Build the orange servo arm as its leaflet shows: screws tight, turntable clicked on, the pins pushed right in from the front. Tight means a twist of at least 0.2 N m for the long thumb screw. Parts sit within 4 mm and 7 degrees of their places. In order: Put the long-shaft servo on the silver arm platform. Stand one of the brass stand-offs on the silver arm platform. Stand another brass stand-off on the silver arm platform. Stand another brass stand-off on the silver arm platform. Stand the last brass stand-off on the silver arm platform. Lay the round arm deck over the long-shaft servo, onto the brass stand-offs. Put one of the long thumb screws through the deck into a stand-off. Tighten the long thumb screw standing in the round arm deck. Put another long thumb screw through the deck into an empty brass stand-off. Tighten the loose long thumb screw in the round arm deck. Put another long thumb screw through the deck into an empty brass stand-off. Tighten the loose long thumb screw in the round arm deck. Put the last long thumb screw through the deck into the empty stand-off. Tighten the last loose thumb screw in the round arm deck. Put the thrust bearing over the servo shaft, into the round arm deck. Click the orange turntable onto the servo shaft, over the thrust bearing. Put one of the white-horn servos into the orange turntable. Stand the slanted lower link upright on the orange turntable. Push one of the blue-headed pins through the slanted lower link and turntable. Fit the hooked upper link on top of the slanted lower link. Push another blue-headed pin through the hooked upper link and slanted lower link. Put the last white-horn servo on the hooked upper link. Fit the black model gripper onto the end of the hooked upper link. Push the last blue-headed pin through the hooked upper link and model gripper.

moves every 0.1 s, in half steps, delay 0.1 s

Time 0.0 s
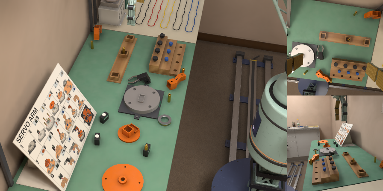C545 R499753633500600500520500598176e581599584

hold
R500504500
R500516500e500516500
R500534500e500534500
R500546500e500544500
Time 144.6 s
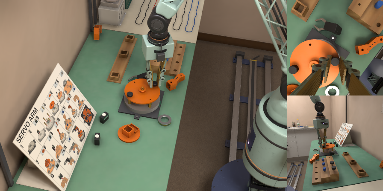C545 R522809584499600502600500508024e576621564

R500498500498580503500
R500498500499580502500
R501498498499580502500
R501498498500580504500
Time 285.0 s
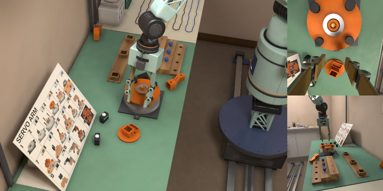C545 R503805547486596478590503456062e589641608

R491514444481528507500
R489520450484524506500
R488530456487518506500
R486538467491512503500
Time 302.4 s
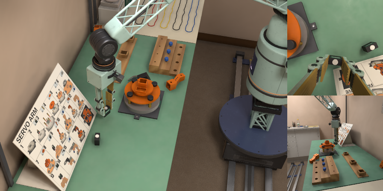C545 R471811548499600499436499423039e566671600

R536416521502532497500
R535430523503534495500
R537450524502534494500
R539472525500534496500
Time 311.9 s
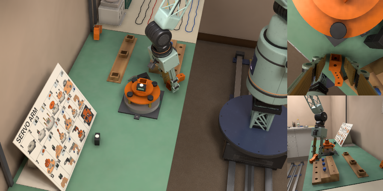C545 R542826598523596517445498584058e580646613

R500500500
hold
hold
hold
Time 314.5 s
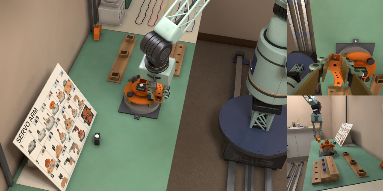C545 R524797544508596528404500528033e592654584

R473514409498468503500
R476534423498472503500
R478554438498476503500
R483572453498482503500
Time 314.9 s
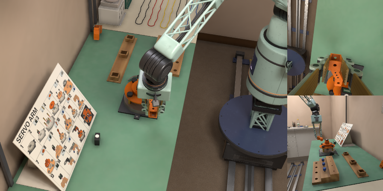C545 R518802526501596529400500505033e590666572

R488580466496488502500
R493574481496492502500
R497558491
R498536496
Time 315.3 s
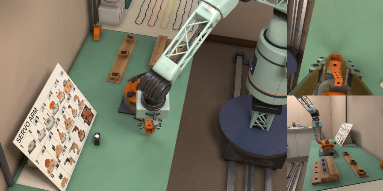C545 R516818519499596529400499497033e587675566

R499522502
R499510502
hold
R500498500
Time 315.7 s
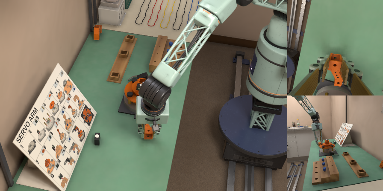C545 R516822519498596527400499497033e587676566

hold
hold
R500504500502498501500
R502508501
R500512500
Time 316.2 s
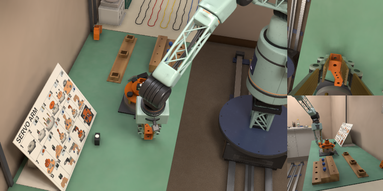C545 R516823519498596528400498496033e587676566

R500514500502500501500
R498512499
R500508500502498501500
R500502500
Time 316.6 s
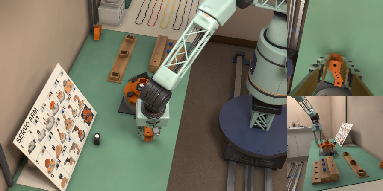C545 R515825519497596529400498496033e586678565

hold
hold
R500500500500500500520
hold
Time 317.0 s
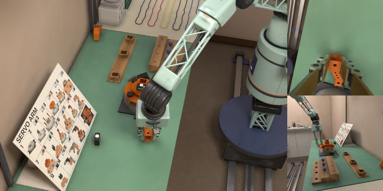C545 R516826519497596529400498495035e586678565

hold
hold
R500498500
R501492498
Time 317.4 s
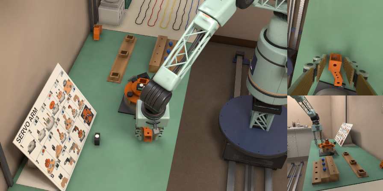C545 R515826519497596529400498495054e586678565

R502482494
R502468489
R501458487503502499500
R503458485510502499500
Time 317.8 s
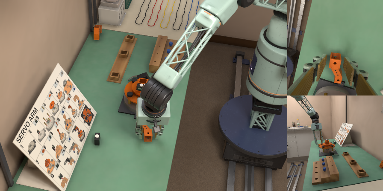C545 R516819517497596529400498496054e588676565

R503470481517500499504
R503488481526500500500
R498502484533500500500
R499512487535502501500
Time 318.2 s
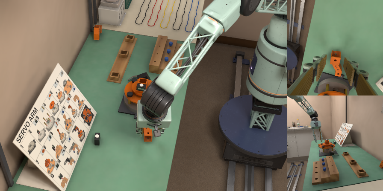C545 R516815513497590544400499496058e588687556

R502510489532502502500
R503508492524500504500
R500508496518500502500
R500504500
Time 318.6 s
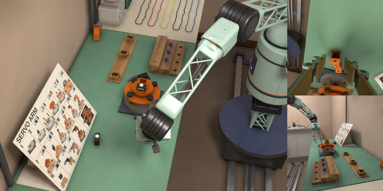C545 R516816511497581558400499497058e588704547

hold
hold
hold
hold
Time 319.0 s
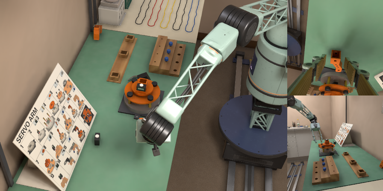C545 R516817511497580559400499497058e588706546

hold
R498506506
R499514513
R499524521
R498530522500498500500
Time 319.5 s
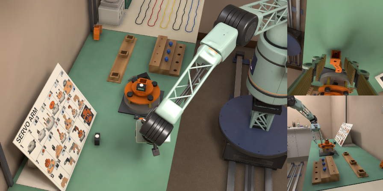C545 R516820514497580560400499497058e587705547

R496530521
R497528519
R497520515
R499512509
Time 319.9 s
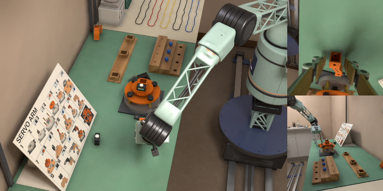C545 R515826518497580560400499496058e586705548

R499504502
hold
R500500500500500500464
hold
hold
